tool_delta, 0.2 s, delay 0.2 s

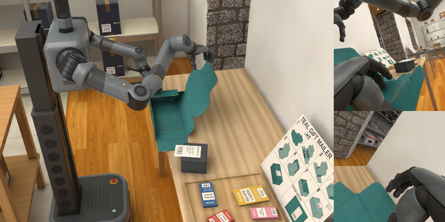R 142 935 1746, 15 97 17, 75 -23 62, 66, tips 17 6 123, 27 88 125, 6 88 125, -16 88 121. L -121 1132 1789, 4 73 -68, -60 56 57, 57, tips 17 -14 123, 28 -92 125, 6 -82 124, -16 -88 121. Base. Camera 2021, -2 57 82, 100 3 0

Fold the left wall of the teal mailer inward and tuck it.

R477521559489500493501t500501500i500501500m500500500r500500500 L497502503499500499496t500496500i500502501m500501500r500504499 B500500500
